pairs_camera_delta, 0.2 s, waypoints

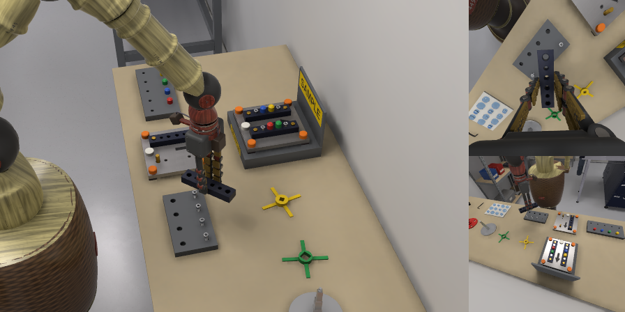R -65 62 1566, 2 73 69, 51 -59 62, 32. Base. Camera 1298, 0 -72 -69

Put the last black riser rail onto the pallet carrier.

position x=-23 y=-39 z=+41 rotation rx=+0.6 ry=-6.4 rz=-5.5 grip=-32 | base forward=+0 left=+0 turn_left=+0.0
